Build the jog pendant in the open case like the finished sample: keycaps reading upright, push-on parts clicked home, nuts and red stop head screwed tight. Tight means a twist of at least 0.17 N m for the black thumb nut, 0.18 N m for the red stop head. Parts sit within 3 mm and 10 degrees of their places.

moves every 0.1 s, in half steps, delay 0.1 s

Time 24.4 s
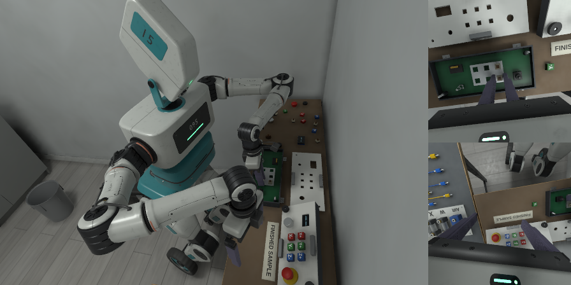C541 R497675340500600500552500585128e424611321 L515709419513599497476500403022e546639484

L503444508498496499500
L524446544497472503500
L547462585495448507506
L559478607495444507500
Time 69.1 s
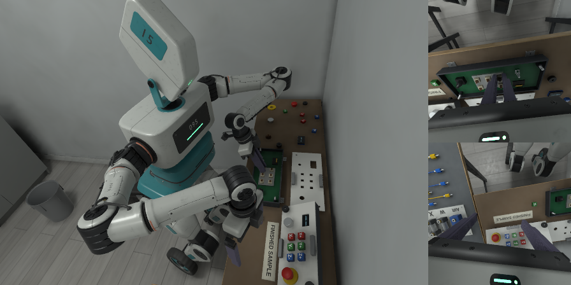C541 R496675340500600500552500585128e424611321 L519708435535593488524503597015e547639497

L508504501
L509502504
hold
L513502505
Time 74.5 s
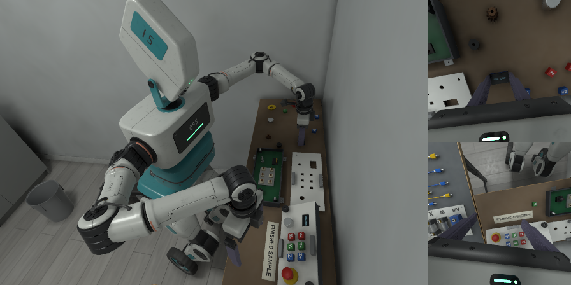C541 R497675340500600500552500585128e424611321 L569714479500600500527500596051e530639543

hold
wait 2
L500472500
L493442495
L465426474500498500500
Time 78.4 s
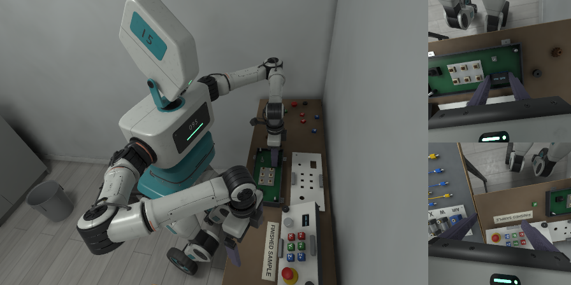C541 R496675340500600500552500585128e424611321 L533709446501600500524499597051e543639521

hold
hold
L500500500
hold
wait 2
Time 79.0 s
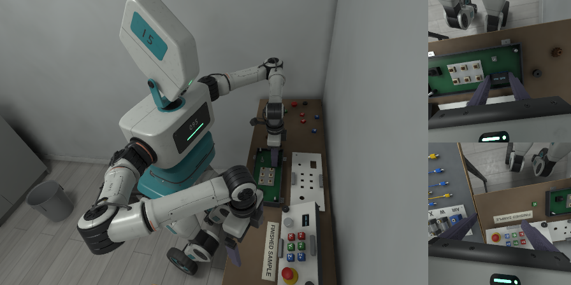C541 R497675340500600500552500585128e424611321 L533709446501600501524499597051e543639520

L500500500500500500510
L500500500500500500505
hold
hold
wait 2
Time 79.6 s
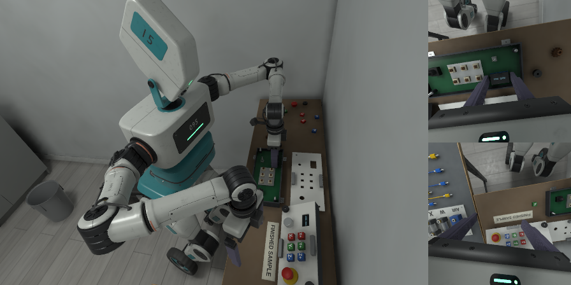C541 R497675340500600500552500585128e424611321 L533709446501600500524499597058e543639521

L500498500
L500474500
L503446499
L514444486500528500500
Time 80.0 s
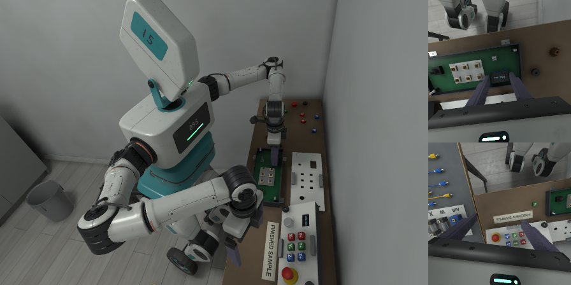C541 R497675340500600500552500585128e424611321 L533705446501600500524499597056e543638521

L531456469499562502540
L546472453501582503540
L554486444502586501540
L557496441500588500540
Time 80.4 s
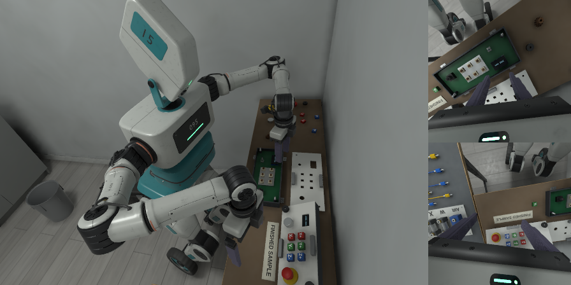C541 R497675340500600500552500585128e424611321 L541696439500600501565500576060e544635515

L557502441498588499540e509496443
L557510443498586499536
L554514444499582497500
L546522453499572497500
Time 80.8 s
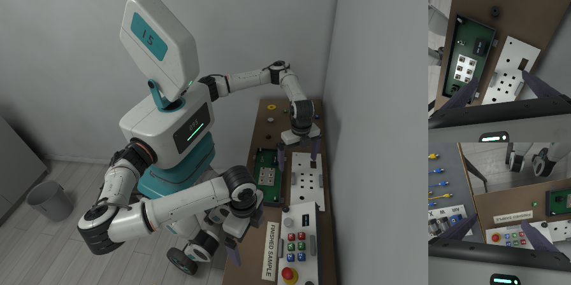C541 R497675340500600500552500585128e424611321 L553697426499600501598501520128e547634502

L535528464499560497500
L523530479498542499500
L513530490498526499500
L505522498499514497500
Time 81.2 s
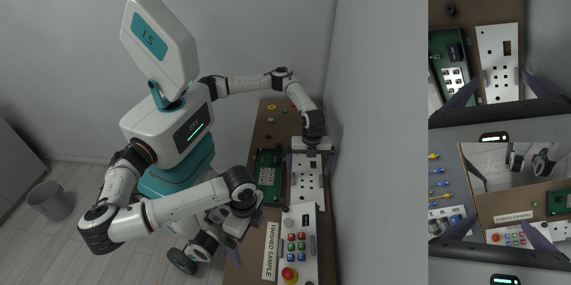C541 R497675340500600500552500585128e424611321 L560703419499600500598501481128e547637493

L500512500
L500504500
hold
hold
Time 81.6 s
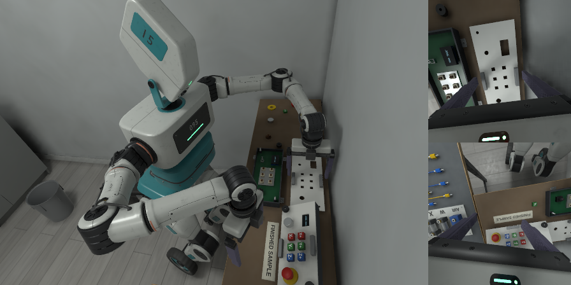C541 R497675340500600500552500585128e424611321 L560705419501600500597499477128e547638493

L501510503
L500520504
L501522503
L500516500499500502476
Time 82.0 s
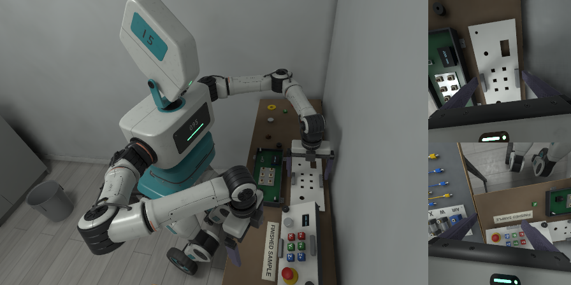C541 R497675340500600500552500585128e424611321 L560708420501600500597499477128e547639494

L500510500
L500506500
hold
hold
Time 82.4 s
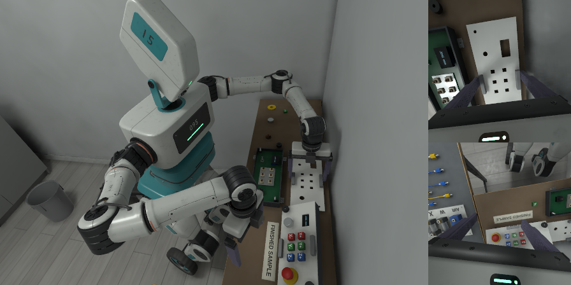C541 R497675340500600500552500585128e424611321 L560710420500600500597500477115e547641494

hold
hold
L500478500
L493452502
L460434510
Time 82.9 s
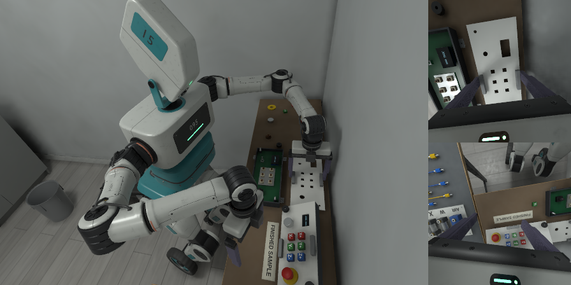C541 R497675340500600500552500585128e424611321 L560707420500600500597500477115e547640494

L421432521
L391452526
L379476530e498484521
L385500531e498492510
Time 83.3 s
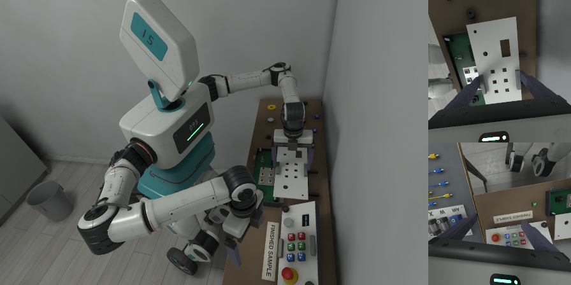C541 R497675340500600500552500585128e424611321 L542695424501600499597499477115e547635499

L403512524e499500502
L429522517
L458524509
L480516503
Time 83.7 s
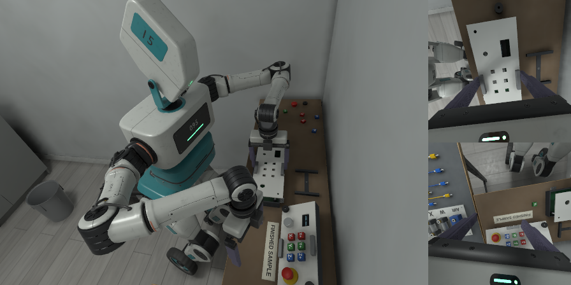C541 R497675340500600500552500585128e424611321 L523698429501600500597499477115e547634500

hold
L499500502
hold
L500500500
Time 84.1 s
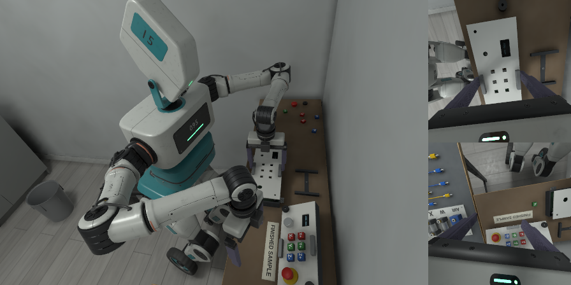C541 R497675340500600500552500585128e424611321 L522700429500600500597500477115e547635500

L500504500
L500506500
L500508500
L500510500
